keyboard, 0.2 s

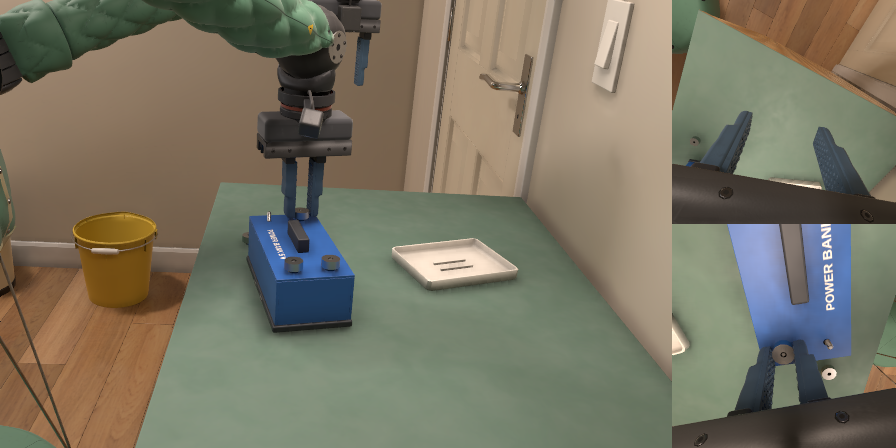R -23 331 871, 0 100 0, -95 0 -33, 20. L 17 213 1151, -1 100 0, 96 1 28, 60. Camera 416, 3 38 93, 100 -7 0

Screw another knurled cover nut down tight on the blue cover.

R> z14
